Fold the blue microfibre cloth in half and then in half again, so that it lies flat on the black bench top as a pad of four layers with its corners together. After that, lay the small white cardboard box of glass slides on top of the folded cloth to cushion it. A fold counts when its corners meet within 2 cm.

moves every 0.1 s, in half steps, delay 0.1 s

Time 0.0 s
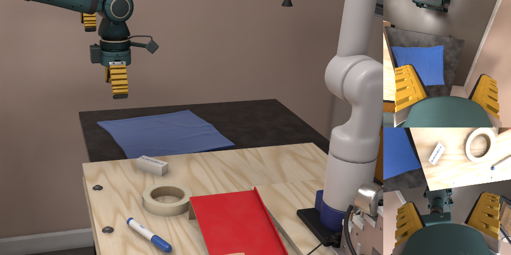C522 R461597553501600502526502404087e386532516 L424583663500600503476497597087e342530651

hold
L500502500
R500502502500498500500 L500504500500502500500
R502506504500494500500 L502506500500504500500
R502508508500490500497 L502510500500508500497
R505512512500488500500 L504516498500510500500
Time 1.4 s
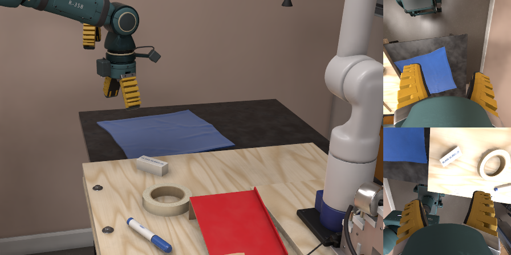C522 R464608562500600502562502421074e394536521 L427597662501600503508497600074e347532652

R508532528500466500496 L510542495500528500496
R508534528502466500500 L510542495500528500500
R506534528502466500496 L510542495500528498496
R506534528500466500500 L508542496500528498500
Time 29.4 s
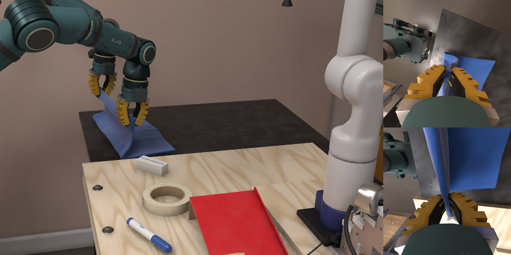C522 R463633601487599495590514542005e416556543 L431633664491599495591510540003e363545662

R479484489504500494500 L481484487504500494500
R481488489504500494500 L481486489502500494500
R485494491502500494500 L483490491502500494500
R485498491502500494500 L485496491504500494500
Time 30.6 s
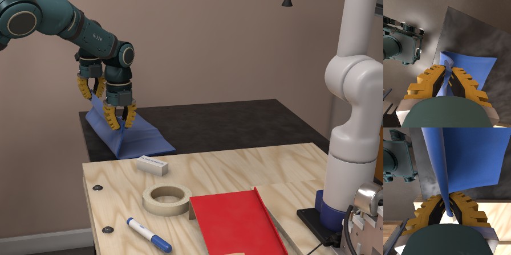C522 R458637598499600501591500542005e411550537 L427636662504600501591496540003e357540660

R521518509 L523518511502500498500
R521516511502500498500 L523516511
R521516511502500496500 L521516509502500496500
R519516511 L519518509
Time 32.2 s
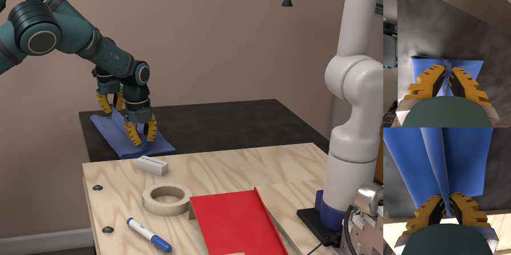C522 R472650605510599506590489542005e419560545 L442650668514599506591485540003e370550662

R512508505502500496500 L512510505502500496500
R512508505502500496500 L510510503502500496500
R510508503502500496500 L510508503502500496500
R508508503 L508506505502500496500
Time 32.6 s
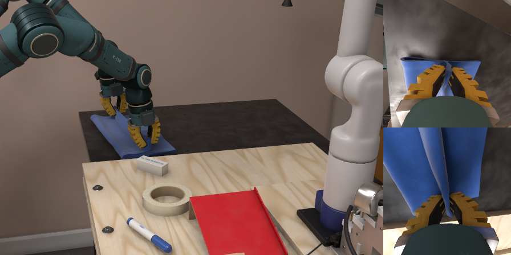C522 R475652606512599507590486542005e420562546 L444652669517598507590482539003e371551662

R504504504502498498500 L504504504
R504502502 L502502502
hold
hold
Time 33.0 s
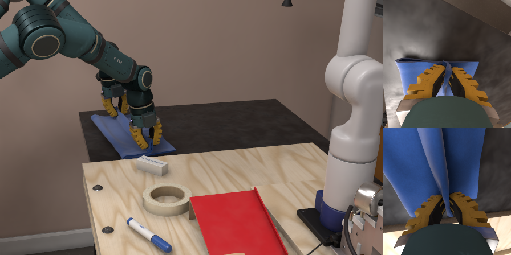C522 R476652607513599508589485543005e420563546 L445652670518598508590481539003e372552662

hold
R502500502 L502502502
R504502502500502500500 L504502502
R506502502 L506502504500500498500
R506502502 L506502504
R504502502502500500500 L504502504
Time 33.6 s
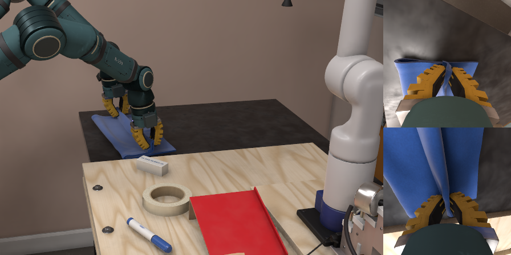C522 R477653607513599508589485542005e421563547 L446653671519598508590480539003e372552663

R504504504502500500510 L504502502500500500514
hold
hold
hold
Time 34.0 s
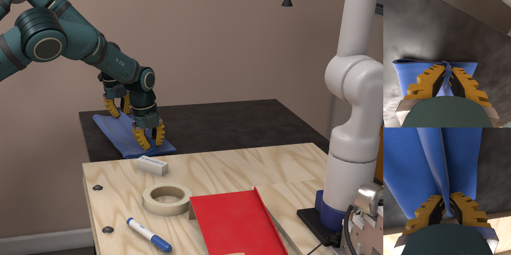C522 R478653607513599508589484542005e421564547 L446653671519598508590480539007e373553663

hold
hold
R500500500500500500497 L500500502
L500500502502500500497
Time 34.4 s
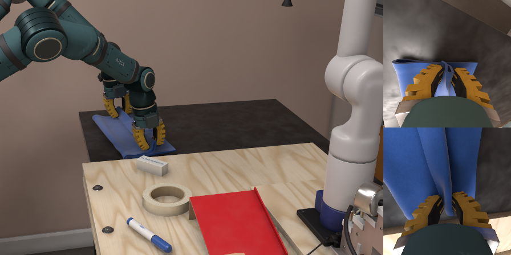C522 R478653607513599508589484542016e421564547 L446653671519598508590480539016e373553663

L500500500
L500500498500500500500
R502500500500500500507 L500500500500500500507
R506500502 L504500504
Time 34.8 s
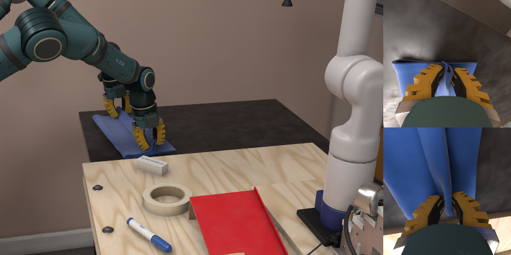C522 R478653607513599508589484542015e421564547 L446653671519598508590480539015e373553663

R510500503500500500515 L510500505500500500515
R514500507 L512498507
R512500507500500500507 L512498507500500500507
R512498505 L514498507
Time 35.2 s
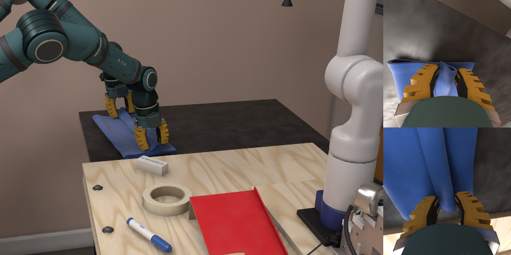C522 R480653608513599508589484542037e422566548 L448653672519598508590480539038e374554663

R512500505500500500507 L514500507500500500506
R512500505 L514502505
R512502505500500500507 L512502505500500500507
R512500505 L512500505
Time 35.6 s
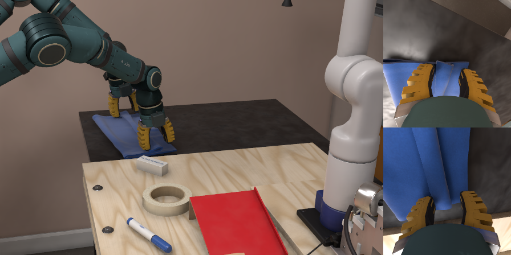C522 R482653610513599508589484542054e423568549 L451653673518598508590480539053e376556663

R512502505 L514498507
R514500507 L514500507
R512500507 L512500505
R508500503 L506500504
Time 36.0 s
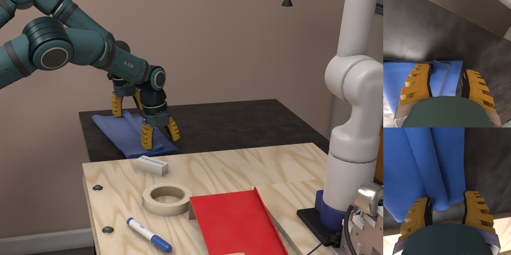C522 R485653611513599508589484542056e424570551 L454653675518598508590480539056e377558664

hold
hold
hold
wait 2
R504500504 L506500502
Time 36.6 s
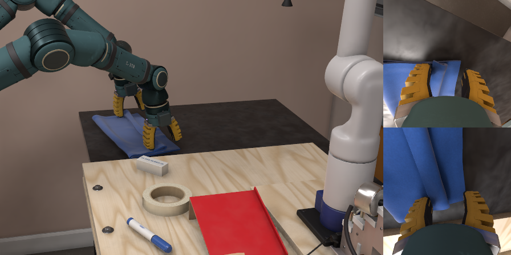C522 R486653611513599508589484542056e424571551 L455653675519598508590480539056e377558664

R510500507 L510502505
R513502509 L512502507
R512500507 L510502507
R512500505 L512500505
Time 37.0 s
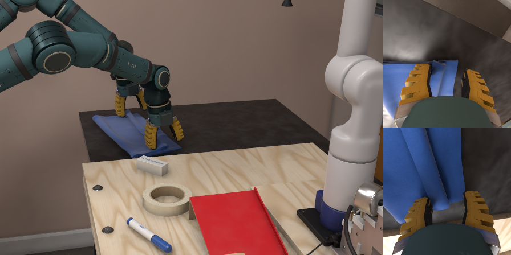C522 R488653612513599508589484542056e425573552 L457653676519598508590480539056e379560664

R512500507 L512500505
R512500507 L512500507
R515500509 L512500507
R512502507 L512498505
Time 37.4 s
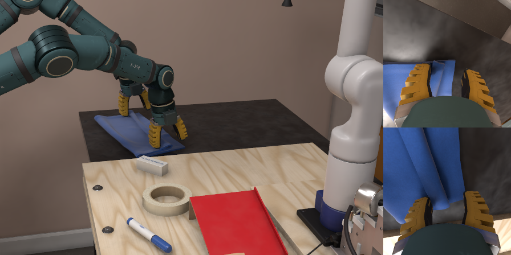C522 R491653614513599508589484542056e426576554 L459653678518598508590480539056e380562664

R512500505 L514500505
R514498505 L514500507
R512500507 L514500507
R512502507 L514500505
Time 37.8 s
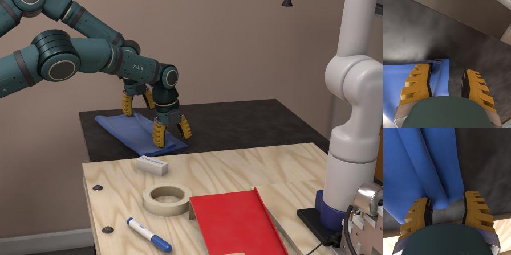C522 R493653615513599508589484542056e426579556 L462653679519598508590480539056e382564665

R514500505 L512500505
R512500505 L512500507
R512500505 L512500507
R512500507 L512502505
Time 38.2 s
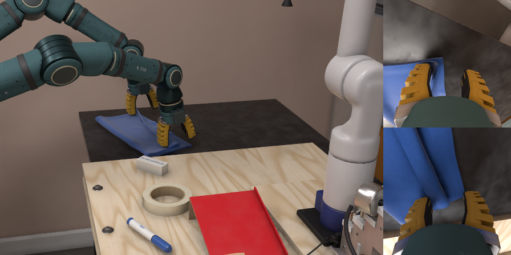C522 R496653616513599508589484542056e427582558 L465653680519598508590480539056e384566665

R514500507 L512500505
R512500507 L512500507
R512500507 L512500507
R512502507 L512502507
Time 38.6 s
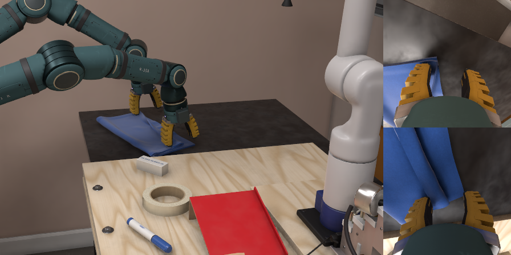C522 R499653618513599509589484542056e427586561 L468653681519598508590480539056e386569665

R512502505 L512502505
R508498503 L508498503
R504492502 L504492502
R502484500 L502484500
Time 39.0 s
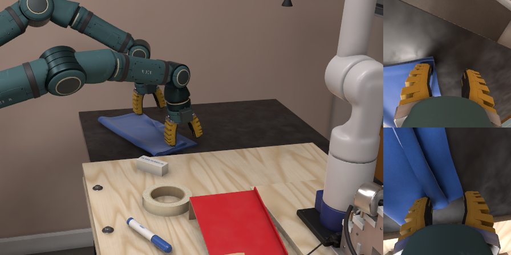C522 R501652619513599508589484542056e428589563 L470653682518598508590480539056e387570665

R502478500 L502478500
R500470500 L498472498
R498466498 L496466498
R492462495 L492462497
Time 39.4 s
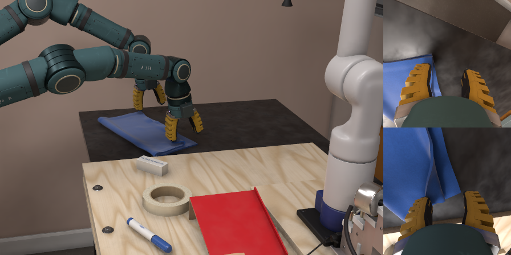C522 R501647619513599509589484542056e427586563 L470647682519598508590480539056e385567664

R490462493 L490460495
R486458493 L486458493
R482456493 L483456489
R479458491 L481456489
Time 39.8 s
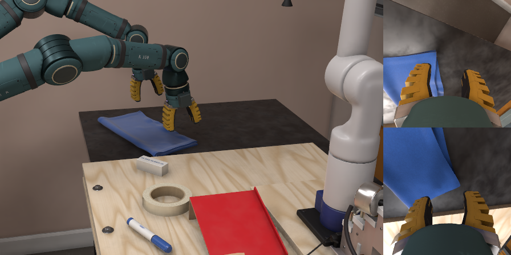C522 R498639617514599509589484542056e425578559 L467639681519598508590479539056e381561663

R479462489 L479460489
R483468491 L484468493
R490478495 L488480497
L496492498
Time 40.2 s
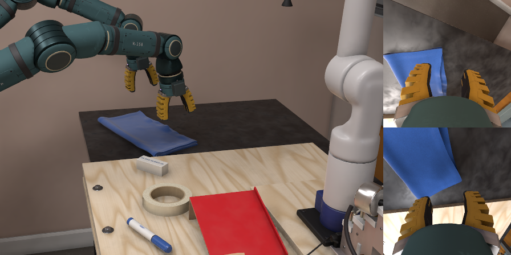C522 R495631615514599509589484542056e423571556 L463631679519598508590479539056e377556662

L500500500
hold
hold
R498500500500502500500 L500500498
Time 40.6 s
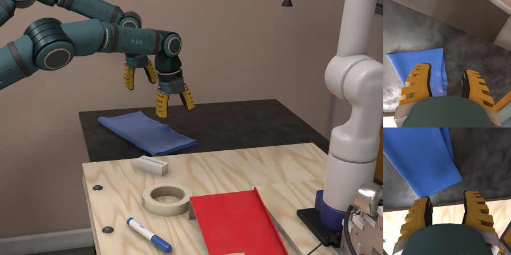C522 R494630615513599509589484542056e423571556 L463630679519598508590480539056e376556662

R496500502500504500500 L502502498498504500500
R492502504502506500500 L502502494498508502500
R490504505502510500500 L504502494498510502500
R488504505504514502500 L507504488498514502500
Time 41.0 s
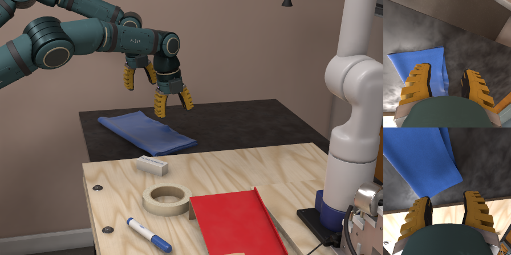C522 R493631616514599509591484537056e422570556 L463631678518598506592481535056e377556663

R484504507504518502500 L509506485498518502500
R481506509504522502500e496490492 L511508481496522504500
R479508509506524502500e496488492 L511508479496526504500
R477510509508526501500 L511508477496528504500
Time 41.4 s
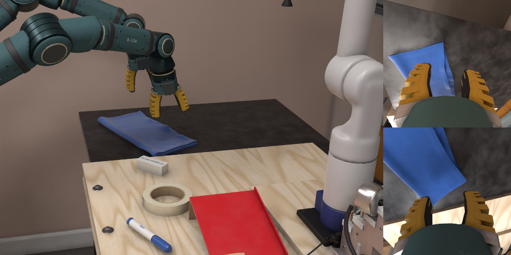C522 R489632618514598510596484522056e421568555 L466632674516599501597484520056e379559663

R473510512508528503503 L510506475496530504500
R473510512506528504500 L510508473494530506500
R475510514506530504500 L514512473494530506500
R477508513508530501500 L514512475496530504500
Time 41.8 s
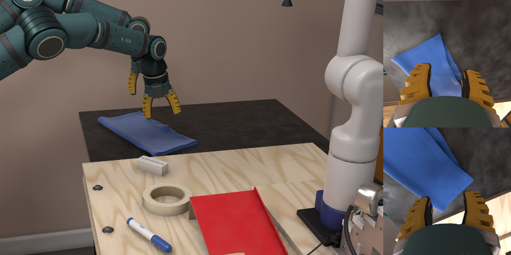C522 R483634620515598513599485500056e419564555 L469634669511599495599488499056e383564663

R477508509508528501503 L513510477496530504500
R473508510508528503493 L512508475496530504500
R475510512506528504500 L512510475496530506500
R475510514506528504500 L512510475494530506500
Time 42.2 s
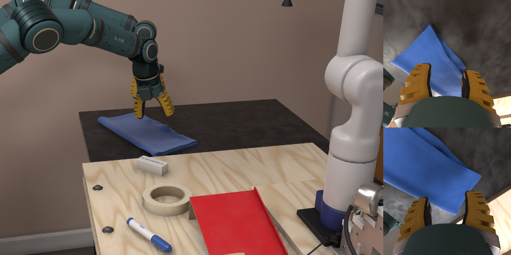C522 R478636622516598515597488478061e416561556 L472636663506599490597492477056e387569662

R475510512508528503500 L514510475494530504500
R475508510508530501500 L515510477496528504500
R473508510508530501500 L514510475496530504503
R473508512506528502500 L512510475496530506500
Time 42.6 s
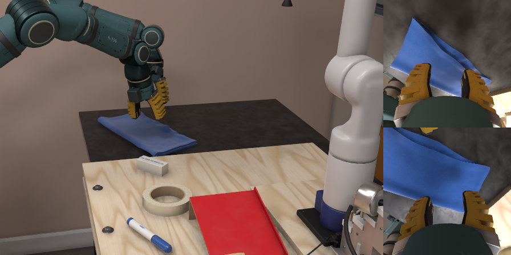C522 R473638625518597517590491457055e413557558 L475638658500599486589494456056e393574659

R475510512506528504500 L510510475496530506500
R475510512508528503500 L510510473494530504500
R475510512508530503500 L510510475494530504503
R475510512506528502500 L511510477496528506493
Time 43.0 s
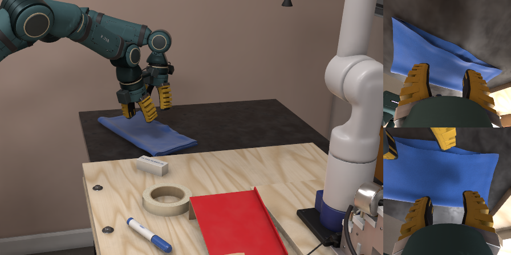C522 R467641627520596518578496438055e410555560 L478640653492598483578495437060e397580656

R477508511506526502500 L510510475496526506500
R480506507506522502500 L509506479496522504500
R482506507504520502500 L509504483498520502500
R486506507504514502500 L507504488498516502500
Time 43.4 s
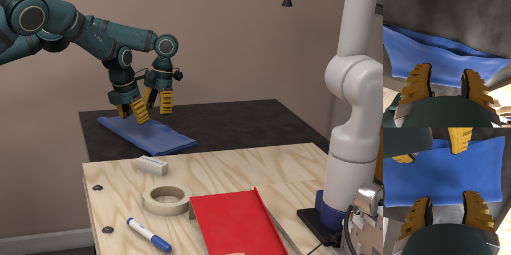C522 R462642629522596519566499425055e406553563 L480642648486598483566496425054e402586650

R490504505504510502500 L503506492498512502500
R494502502502508502500 L504504496498508502500
R494500502500506500500 L502502496500506500500
R496500502500502500500
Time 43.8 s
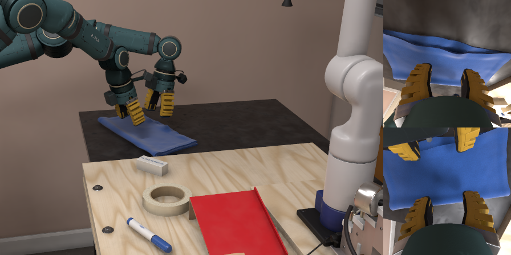C522 R461643630522596519562501421055e405552564 L481643646484597483560496420054e404589648

L500500500500500500500
hold
hold
hold
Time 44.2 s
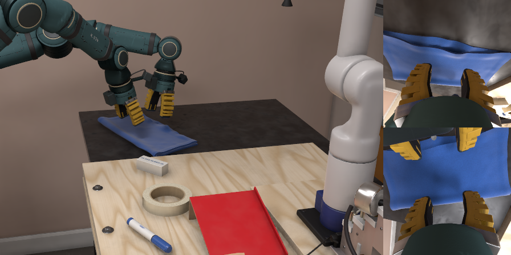C522 R461643630522596519562501421055e405552564 L481643646484597483560496420054e404589648

R500504500 L500504500
R502510500 L500510500
R502514498 L500514500
R500512498 L502512500
R500512498 L502512500
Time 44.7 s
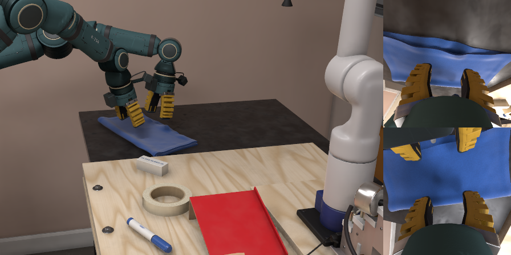C522 R461645629522596519562501421055e406553565 L481645646484597483560496420054e404590648

R500512500 L500512500
R502512500 L500512500
R500510502 L500512500
R500510500 L500512500
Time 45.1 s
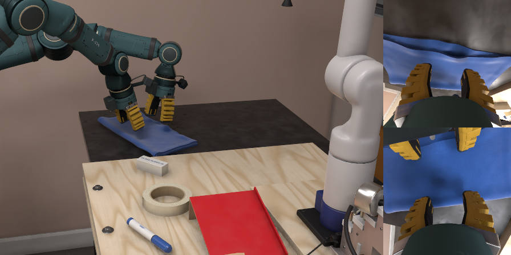C522 R461647629522596519562501421055e406554566 L481647646484597483560496420054e404591648

R500510500 L500512502
R500510500 L502510502
R500512500 L502510500
R498512500 L500510498
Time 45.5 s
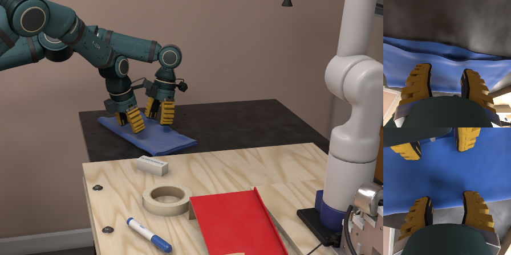C522 R461649630522596519562501421055e407555566 L481650647484597483560496420054e405592648

R498510500 L500512500
R500508502 L500510502
R500508502 L500508500
R500506500 L500506500
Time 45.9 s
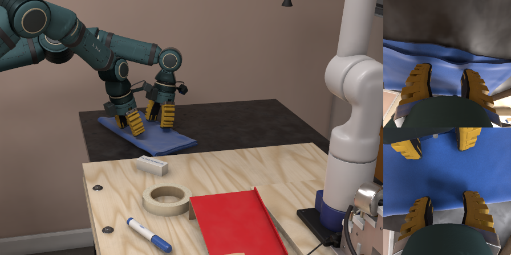C522 R461652630522596519562501421055e407556567 L481652647484597483560496420054e405593649

R500504500 L500506500
R500504500 L498506500
R500506500500500500497 L498506500
R500506500 L500504500
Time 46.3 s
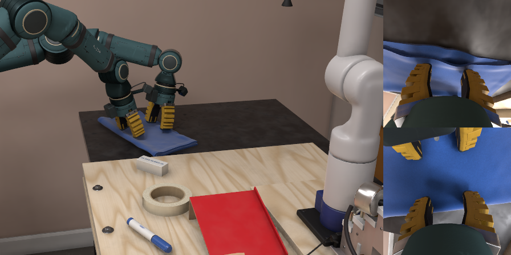C522 R461653630522596519562501421055e408557567 L481653646484597483560496420054e405593649

R500506500 L500504500
R500504500 L500506500
R500504500 L500506500
R500506500 L500506500
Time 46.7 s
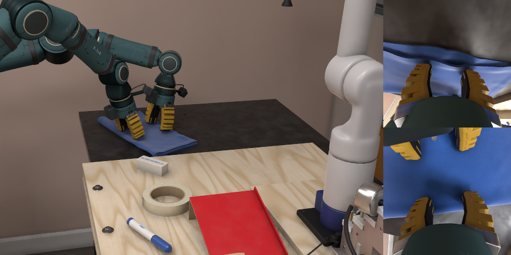C522 R461654630522596519562501421053e408557568 L481654647484597483560496420054e405594649

R500506500 L500506500
R500506500 L500506500
R500506500 L500506500
R500506500 L500506500
